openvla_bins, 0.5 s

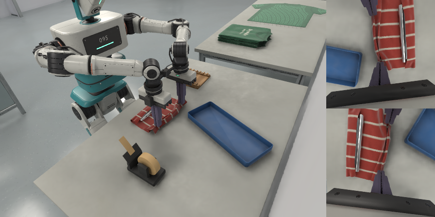R -22 61 918, 8 77 63, 79 34 -51, 2. L 88 -36 1023, 8 77 63, -79 -33 51, 2. Base. Camera 659, -8 -77 -63

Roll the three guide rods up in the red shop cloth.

117 105 118 128 128 128 5 117 106 117 130 127 127 9 128 128 128
